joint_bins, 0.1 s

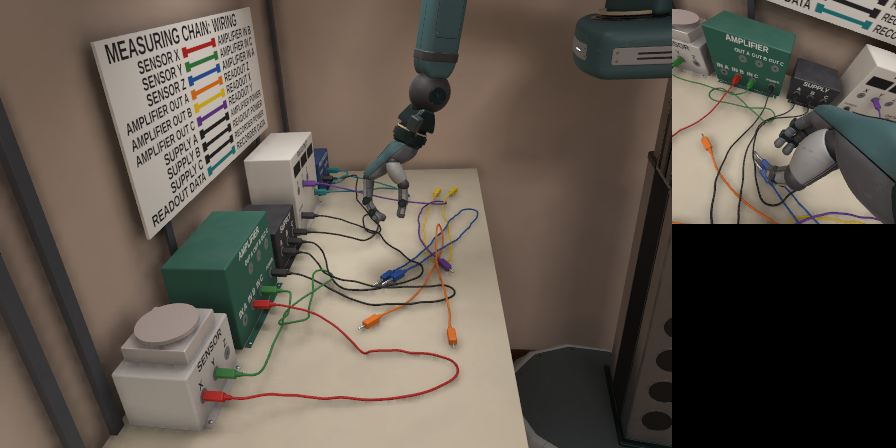R joints -31 58 111 -17 47, 476 295 146, -22 38 -90, 96 -10 -27, 28, tips 15 25 124, 24 68 125, 6 68 125. Torso joints 849. Base. Camera 262 1161 567, 32 -84 -44, -95 -31 -9

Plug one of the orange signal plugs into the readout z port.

118 132 126 122 115 74 128 128 128 128 128 128 128 128 128 128 128 128 128
